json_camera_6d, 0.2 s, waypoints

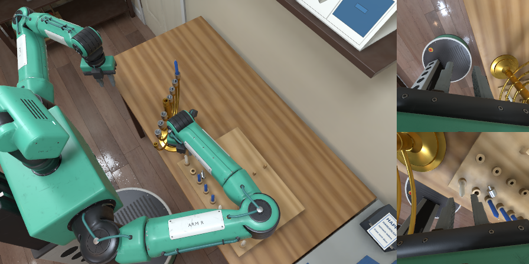R -49 74 1111, 3 48 88, 97 18 -14, 28. L -346 -188 1098, 3 48 88, 100 -5 -1, 34. Base. Camera 1146, -3 -48 -88
{"right": {"position": [-0.049, 0.074, 1.111], "rotation": [0.224, -0.859, 0.461, 0.974, 0.181, -0.136], "gripper": 0.028}, "left": {"position": [-0.346, -0.188, 1.098], "rotation": [-0.035, -0.877, 0.479, 0.999, -0.046, -0.011], "gripper": 0.034}, "base": [0.000, 0.000, 0.000]}

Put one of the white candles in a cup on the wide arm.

{"right": {"position": [-0.048, 0.097, 1.149], "rotation": [0.228, -0.861, 0.454, 0.973, 0.184, -0.139], "gripper": 0.028}, "left": {"position": [-0.347, -0.188, 1.098], "rotation": [-0.037, -0.879, 0.475, 0.999, -0.045, -0.007], "gripper": 0.034}, "base": [0.000, 0.000, 0.001]}
